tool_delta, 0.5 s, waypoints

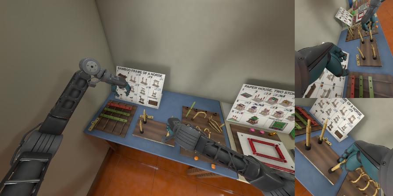R 130 562 227, 0 100 -1, 1 1 100, 6, tips 15 35 124, 24 54 126, 6 58 126, -10 41 61. L -150 436 399, 0 100 -1, -96 0 -26, 36, tips 15 -21 124, 24 -72 125, 6 -72 125, -10 -40 66. Base. Camera 717, 0 76 65, 100 0 0

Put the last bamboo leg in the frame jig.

R499500513500500500494t501504500i500498499m500498499r500500500 L500500500500500500499t500499500i500500500m500501500r500500500
